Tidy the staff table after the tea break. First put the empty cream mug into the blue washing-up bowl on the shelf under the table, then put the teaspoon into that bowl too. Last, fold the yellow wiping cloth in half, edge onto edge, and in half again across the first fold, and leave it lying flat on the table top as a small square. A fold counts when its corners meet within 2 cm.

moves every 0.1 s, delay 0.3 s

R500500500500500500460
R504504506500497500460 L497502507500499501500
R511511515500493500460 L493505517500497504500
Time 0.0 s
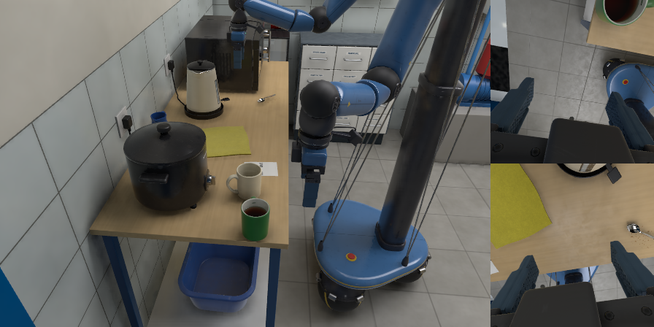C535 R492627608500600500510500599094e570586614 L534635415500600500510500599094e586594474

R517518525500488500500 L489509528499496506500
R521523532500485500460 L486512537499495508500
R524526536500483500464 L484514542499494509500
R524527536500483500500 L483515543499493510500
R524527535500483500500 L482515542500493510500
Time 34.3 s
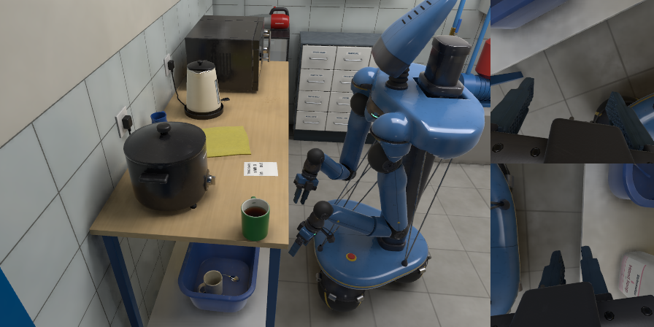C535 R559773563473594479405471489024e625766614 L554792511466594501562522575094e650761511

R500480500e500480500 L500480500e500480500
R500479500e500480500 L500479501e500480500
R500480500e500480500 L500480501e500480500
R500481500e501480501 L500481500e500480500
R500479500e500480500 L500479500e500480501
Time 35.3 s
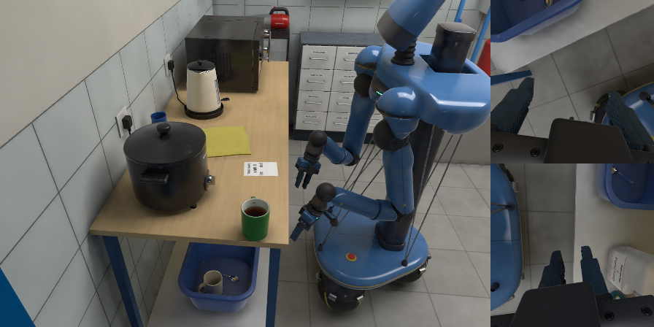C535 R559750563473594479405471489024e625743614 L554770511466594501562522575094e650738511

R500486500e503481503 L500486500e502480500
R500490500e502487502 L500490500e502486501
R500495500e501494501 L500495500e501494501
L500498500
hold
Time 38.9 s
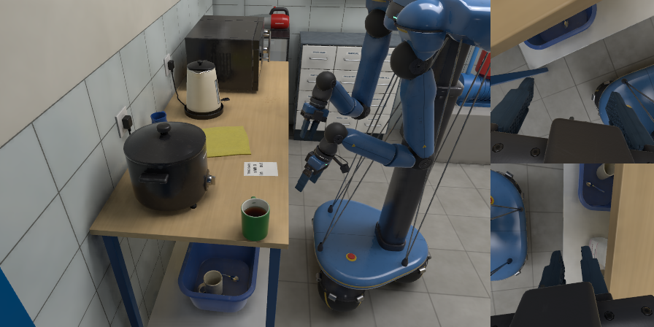C535 R559686563473594479405471489024e625679614 L554706511466594501562522575094e650675511

R500481500e501480501 L500481500e501480500
R500480500e500480500 L500479500e500480500
R500479500e500480500 L500479500e500480500
R500479500e501480500 L500480500e500480500
R500481500e501480501 L500481500e501479500
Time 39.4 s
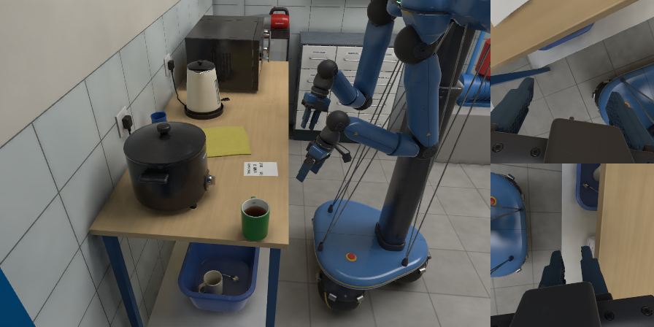C535 R559675563473594479405471489024e625668614 L554695511466594501562522575094e650663511

R500483500e503480502 L500483500e502479500
R500486500e504481503 L501486500e502480500
R501491500e502488502 L501490500e502487500
R501495500e501495501 L500495500e500494500
hold
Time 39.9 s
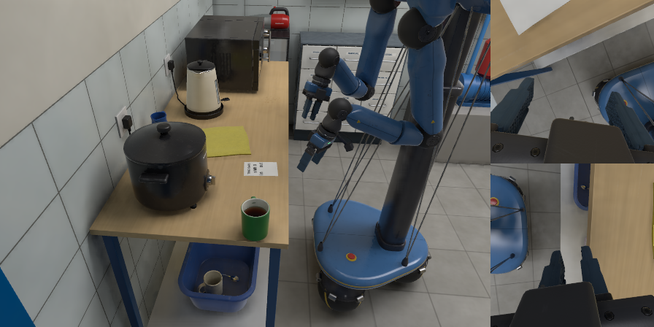C535 R559665563473594479405470489024e626657614 L553685511466594501562522575094e650652511

hold
hold
hold
R487502505501501500516 L490498506499504499460
R473506510502501499500 L479497512498508498460
R462509513503500498500 L470497517497511497460
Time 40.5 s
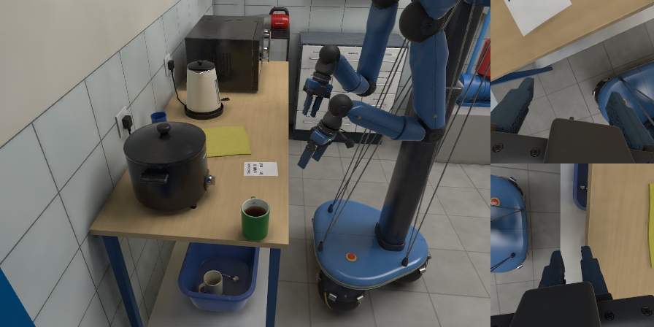C535 R559662563473594479405471489024e627653615 L554682511466594501562522575094e651648511

R454511516504500497500 L463498520496514496500
R452511517504500497500 L460497521496515495460
R452511517504501498500 L460496522496515495467
R453511518505501498500 L461496522496515496500
R453511518505500498500 L462496521496515496500
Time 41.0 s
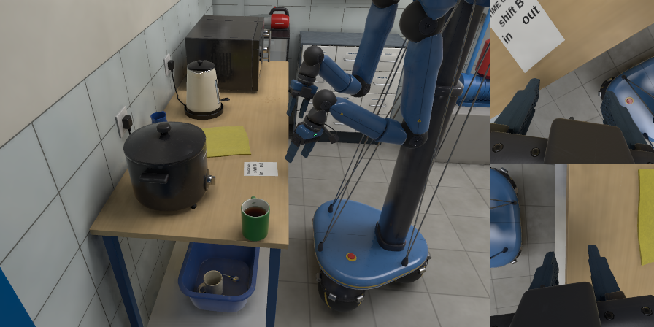C535 R544666568476596483404474489040e617652611 L541681518470595501574523563073e634652510

R452511517504500498500 L461496521496515496500
R452511517504501498500 L460496522496515496500
R452511517504501498500 L461497521496514496500
R454510517504500498500 L464497520496514497500
R463508514504500499500 L471496516497511498500
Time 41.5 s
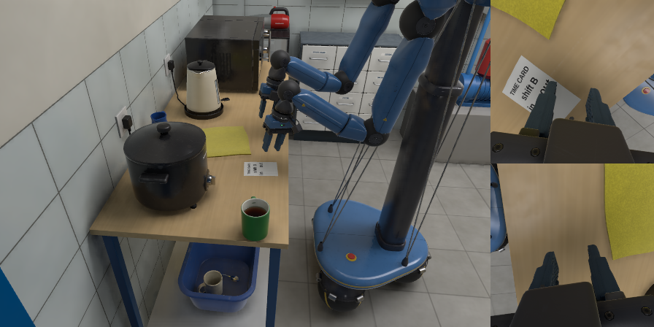C535 R517673578481598491403480487040e598646607 L519679531479598501591519537040e604652515

R474505509 L480497511498508498500
R487502504501500500500 L490498505
hold
hold
L501499500
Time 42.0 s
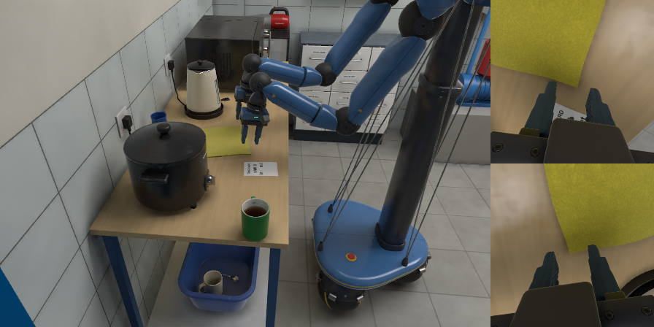C535 R495678586485599497402485487040e580637606 L501678540485599498598515514040e584645521

hold
hold
L500500500
L500500500
L500500500
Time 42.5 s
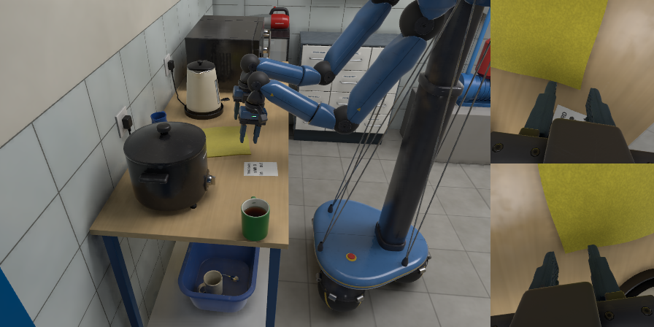C535 R495678586485599498402485487040e579636606 L501678541485599498598515513040e583645522

L500500500
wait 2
R500508501501501499500 L500508499500501498500
R499516501501501497500 L499516499500501497500
R499519500501500497500 L498519499501500497500
R499518501500500498500 L499518499501500498500
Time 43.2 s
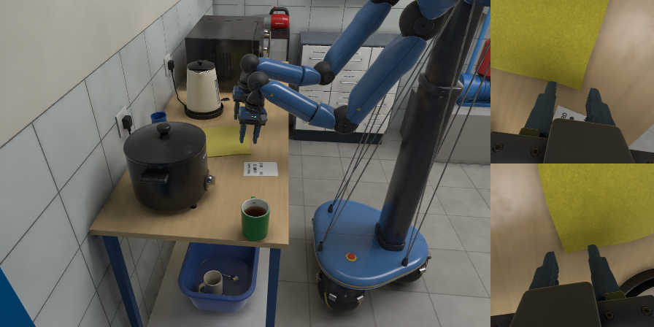C535 R495678586485599498402485487040e579636606 L501678541485599498598515513040e583645522

R500516500500500499500 L500515500500500499500
R500512500 L501512500
R501506500 L501507500
L501502500
hold
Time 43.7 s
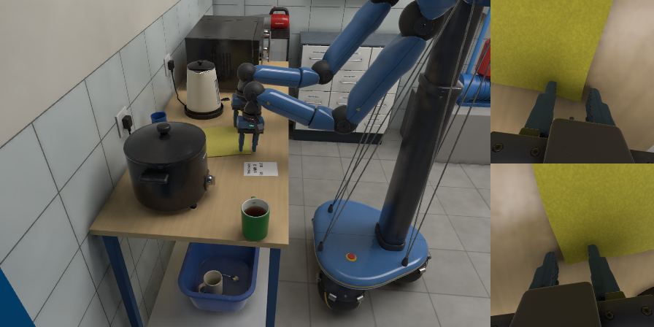C535 R494688587490599499401490487040e578635606 L500688540490599499599510513040e582645521

R500500500500500500460 L500499500500500500460
L500500500
hold
hold
hold
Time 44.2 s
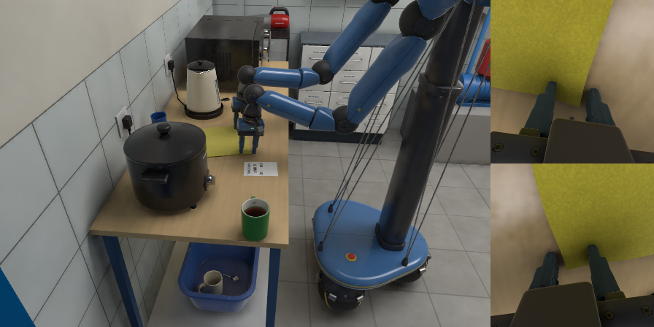C535 R494690587490599499401490487040e578635606 L500689540490599499599510513040e583645521

hold
hold
hold
R509497502 L508497501
R520490504 L518490502
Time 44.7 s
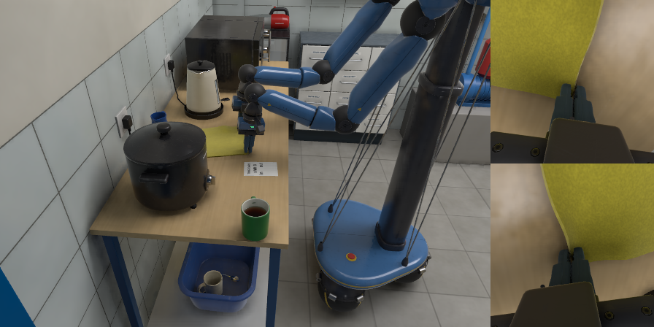C535 R494688587489599499401489487006e578635606 L501689541489599499599511513006e583645521

R529488505 L526488504499500500500
R536487506 L532488505500500501500
R544489508500500500500 L540490507500500501500
R551492509 L546492508501500502500
R553493509 L549493508501500502500
